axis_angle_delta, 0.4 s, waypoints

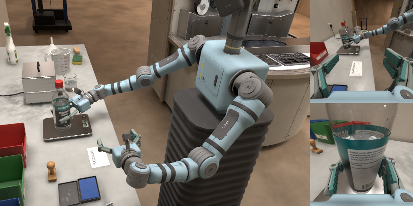R 678 -272 84, 89 37 -26, 38 -92 0, 70. L 493 94 213, 7 -98 -17, -100 -7 0, 112. Camera 676 873 870, -32 -79 -53, -94 32 9

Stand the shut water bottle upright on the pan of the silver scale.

right position: 0.0 0.0 0.0; rotation: -0.97 -0.23 0.10 0.2; gripper: 11.1
left position: 0.0 0.0 0.0; rotation: 0.79 0.07 0.60 0.1
